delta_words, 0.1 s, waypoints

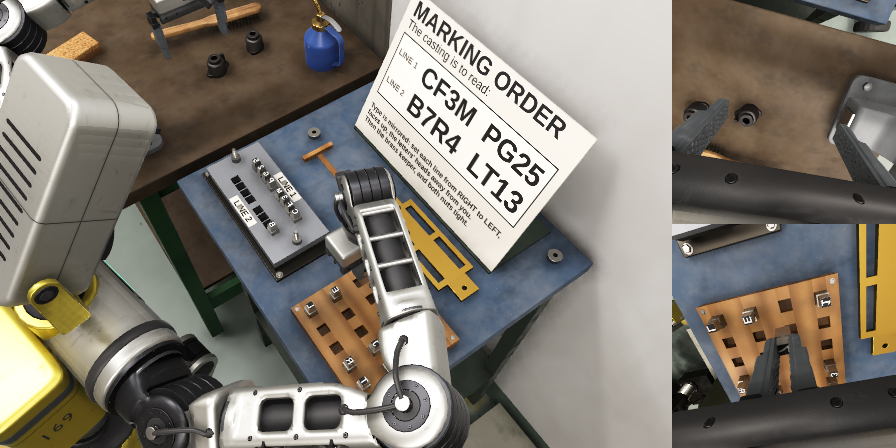R 30 825 434, 0 100 0, 83 0 56, 12. L -283 748 890, 0 100 0, -83 0 -56, 110. Base. Camera 912, -2 85 53, 100 2 0

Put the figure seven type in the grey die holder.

R left 60 up 18 away 43 tipaway 0 close 12 L right 0 tipaway 0 B500500500
